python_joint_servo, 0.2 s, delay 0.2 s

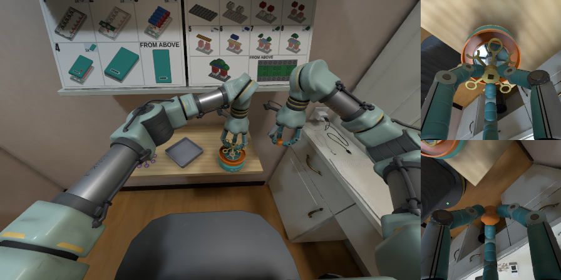R joints 77 48 -58 102 150 -152 -168, 488 -297 160, -1 0 -100, 22 -98 0, 23, tips 0 -20 145, 16 9 145, -18 9 145. L joints 88 -9 -79 65 -140 122 10, 513 -123 121, 1 0 -100, 94 -35 0, 23, tips 0 19 146, 17 -10 146, -17 -10 146. Torso joints 306. Base. Head -3 44. Camera 109 -7 545, 71 -3 -70, -5 -100 0
right.servo_j([1.347, 0.840, -1.004, 1.781, 2.614, -2.659, -2.933])
right.gripper.move(0.023)
right.move_thumb(0.000, -0.020, 0.145)
right.move_index(0.016, 0.009, 0.145)
right.move_middle(-0.018, 0.009, 0.145)
left.servo_j([1.529, -0.151, -1.387, 1.134, -2.438, 2.135, 0.174])
left.gripper.move(0.023)
left.move_thumb(0.000, 0.019, 0.146)
left.move_index(0.017, -0.010, 0.146)
left.move_middle(-0.017, -0.010, 0.146)
torso.move(0.306)
base.move(0.000, 0.000, 0.000)
head.move(-0.049, 0.769)

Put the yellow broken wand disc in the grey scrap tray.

right.gripper.move(0.008)
right.move_thumb(0.000, -0.007, 0.140)
right.move_index(-0.001, -0.002, 0.136)
right.move_middle(0.000, 0.000, 0.135)
left.servo_j([1.523, -0.074, -1.384, 1.245, -2.452, 2.146, 0.238])
left.gripper.move(0.008)
left.move_thumb(0.000, 0.012, 0.143)
left.move_index(0.008, -0.005, 0.142)
left.move_middle(-0.007, -0.005, 0.142)
